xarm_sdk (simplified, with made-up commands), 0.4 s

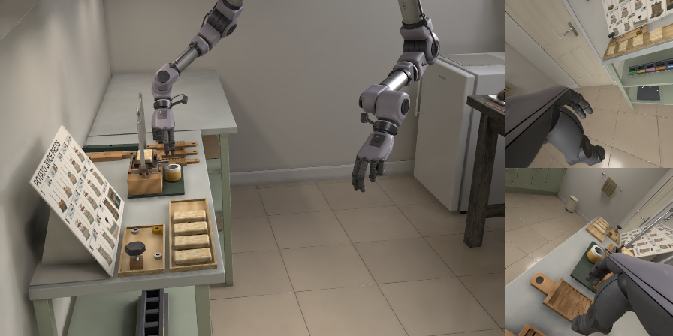R 263 -470 63, 0 -1 -100, 71 71 0, 66, tips 15 6 125, 24 87 125, 5 87 125, -11 40 66, -27 38 59. L 291 309 132, 0 0 -100, -100 1 0, 60, tips 15 -9 125, 24 -84 125, 5 -84 125, -11 -40 66, -27 -37 60. Base. Camera 1613 937 757, -73 -57 -37, -60 80 -2
right.set_servo_cartesian([263.1, -469.9, 62.8, -179.8, 0.3, 135.2])
right.set_gripper_position(583)
right.move_thumb(15.2, 6.4, 124.7)
right.move_index(24.2, 87.3, 125.4)
right.move_middle(5.0, 87.3, 125.4)
right.move_ring(-11.3, 40.4, 65.8)
right.move_little(-27.1, 38.0, 59.3)
left.set_servo_cartesian([290.6, 309.0, 131.6, -179.9, -0.2, -90.7])
left.set_gripper_position(527)
left.move_thumb(14.9, -9.5, 124.6)
left.move_index(23.9, -84.2, 125.4)
left.move_middle(5.0, -83.9, 125.3)
left.move_ring(-11.3, -40.0, 66.4)
left.move_little(-27.0, -37.5, 60.1)
base.move(0.0, 0.0, 0.0)

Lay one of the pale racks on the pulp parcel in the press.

right.set_servo_cartesian([263.8, -468.9, 20.5, -179.8, 0.3, 135.2])
right.set_gripper_position(580)
right.move_thumb(15.3, 6.8, 124.7)
right.move_index(23.9, 86.4, 125.4)
right.move_middle(5.0, 86.4, 125.4)
right.move_ring(-11.6, 40.8, 65.5)
right.move_little(-27.2, 38.0, 59.3)
left.set_servo_cartesian([290.9, 309.7, 131.9, -179.9, -0.2, -90.7])
left.set_gripper_position(523)
left.move_thumb(15.0, -9.5, 124.7)
left.move_index(23.8, -83.9, 124.7)
left.move_middle(5.0, -84.0, 124.5)
left.move_ring(-11.3, -40.0, 67.0)
left.move_little(-27.1, -37.7, 60.4)
